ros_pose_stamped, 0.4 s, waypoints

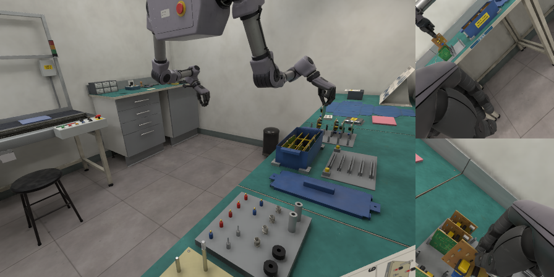R 516 -422 176, 1 -6 -100, 10 -99 6, 0, tips 15 42 124, 21 52 126, 5 51 125, -12 42 56, -28 39 51. L 407 324 121, 5 -9 -99, 10 99 -9, 8, tips 15 -35 124, 21 -58 125, 5 -58 125, -11 -40 66, -27 -38 59. Base. Camera -670 -659 427, 69 62 -36, 65 -76 -6
right_pose: {position: {x: 0.5158, y: -0.4223, z: 0.1758}, orientation: {x: 0.998, y: 0.049, z: 0.002, w: 0.028}}
right_gripper: {position: 0.0000}
right_thumb: {thumb_x: 0.0148, thumb_y: 0.0418, thumb_z: 0.1240}
right_index: {index_x: 0.0209, index_y: 0.0523, index_z: 0.1259}
right_middle: {middle_x: 0.0050, middle_y: 0.0513, middle_z: 0.1252}
right_ring: {ring_x: -0.0117, ring_y: 0.0420, ring_z: 0.0559}
right_little: {little_x: -0.0276, little_y: 0.0394, little_z: 0.0515}
left_pose: {position: {x: 0.4073, y: 0.3240, z: 0.1213}, orientation: {x: 0.050, y: 0.997, z: -0.046, w: 0.025}}
left_gripper: {position: 0.0079}
left_thumb: {thumb_x: 0.0150, thumb_y: -0.0354, thumb_z: 0.1242}
left_index: {index_x: 0.0215, index_y: -0.0585, index_z: 0.1250}
left_middle: {middle_x: 0.0050, middle_y: -0.0583, middle_z: 0.1254}
left_ring: {ring_x: -0.0113, ring_y: -0.0401, ring_z: 0.0656}
left_little: {little_x: -0.0271, little_y: -0.0376, little_z: 0.0592}
base: {forward: 0.0000, left: 0.0000, turn_left: 0.000}

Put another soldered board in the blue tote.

right_pose: {position: {x: 0.3595, y: -0.3868, z: 0.1723}, orientation: {x: 0.998, y: 0.045, z: 0.003, w: 0.037}}
right_thumb: {thumb_x: 0.0200, thumb_y: 0.0768, thumb_z: 0.1051}
right_index: {index_x: 0.0189, index_y: 0.0315, index_z: 0.1159}
right_middle: {middle_x: 0.0050, middle_y: 0.0348, middle_z: 0.1157}
right_ring: {ring_x: -0.0116, ring_y: 0.0421, ring_z: 0.0559}
right_little: {little_x: -0.0273, little_y: 0.0395, little_z: 0.0514}
left_pose: {position: {x: 0.4074, y: 0.3242, z: 0.1214}, orientation: {x: 0.050, y: 0.997, z: -0.046, w: 0.026}}
left_gripper: {position: 0.0080}
left_thumb: {thumb_x: 0.0147, thumb_y: -0.0359, thumb_z: 0.1242}
left_index: {index_x: 0.0213, index_y: -0.0585, index_z: 0.1250}
left_middle: {middle_x: 0.0050, middle_y: -0.0584, middle_z: 0.1254}
left_ring: {ring_x: -0.0114, ring_y: -0.0401, ring_z: 0.0657}
left_little: {little_x: -0.0276, little_y: -0.0375, little_z: 0.0588}
